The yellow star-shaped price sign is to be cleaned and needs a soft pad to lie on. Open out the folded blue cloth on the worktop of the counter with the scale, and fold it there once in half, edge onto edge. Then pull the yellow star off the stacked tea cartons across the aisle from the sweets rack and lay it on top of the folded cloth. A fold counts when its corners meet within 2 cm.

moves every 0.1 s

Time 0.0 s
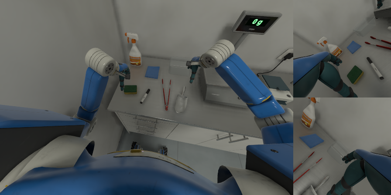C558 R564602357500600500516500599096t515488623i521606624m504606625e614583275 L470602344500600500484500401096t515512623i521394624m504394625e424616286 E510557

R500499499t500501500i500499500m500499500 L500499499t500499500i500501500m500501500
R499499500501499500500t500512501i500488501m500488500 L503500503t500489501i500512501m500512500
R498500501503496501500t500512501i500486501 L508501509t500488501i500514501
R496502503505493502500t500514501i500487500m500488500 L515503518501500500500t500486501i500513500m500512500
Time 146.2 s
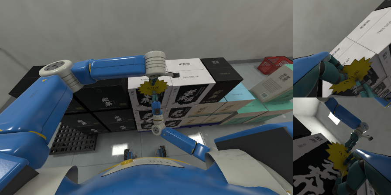C555 R510628346490499599500400499028t516517606i516577607m506544574e579626253 L508600345500600500510500400000t515460624i521449625m505448625e427561313 E495555

R500501493i499501501
R501503484
R503504477e503500483
R506503473i500499499
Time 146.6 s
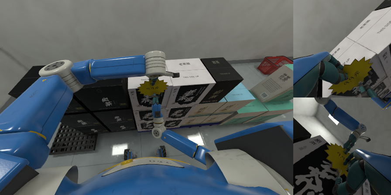C555 R511629341490499599500400499029t516517606i516578609m506544574e580627248 L508601345500600500510500400000t515460624i521449625m505448625e427561313 E495555

R513502473498498499500 L499497497497500500500
R521499476494496499500 L500495496493500499500
R533496479491495499500 L501494496492500499500
R541494481489494498500 L501494495493500499500
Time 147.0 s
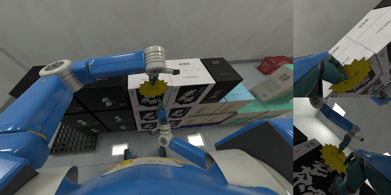C555 R520630331485508599498400507028t516517606i516577608m506544574e593622239 L508600344501600492510492401000t515460624i521449625m505448625e427561313 E495555

R542493483489493498500 L500492491495500500500
R540493484490493498500 L500491487e500489502
R531494487492494498500 L501489483499500500500e499479503
R520495491495496499500 L501488481m500503499e499476503
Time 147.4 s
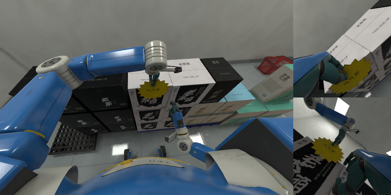C555 R536628324476523594494403522028t516517606i516577608m506544574e612607232 L508596339501599487510487401000t515460624i521449625m505448625e427556314 E495555

R510497495 L500488481499500500500e498478502
R502498498499500500500 L500490484e499481501
Re498500497 L499493491499500500500e500486501
L499497496
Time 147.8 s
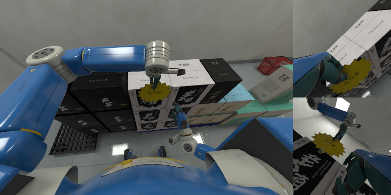C555 R538629323474526593493403525028t516517606i516577608m506544574e614604231 L509594333501599487510487401000t515460624i521449625m504448625e427549315 E495555

hold
hold
R500499499
hold
R499498498
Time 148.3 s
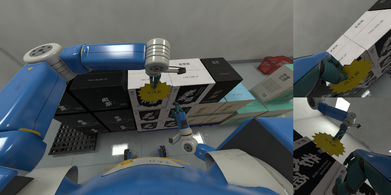C555 R539628323475526593493403525028t516517606i516577608m506544574e614604231 L509593333501599486510486401000t515460624i521449625m504448625e427548315 E495555

R499498498 L499499498
hold
hold
hold
R499497499 L499497499
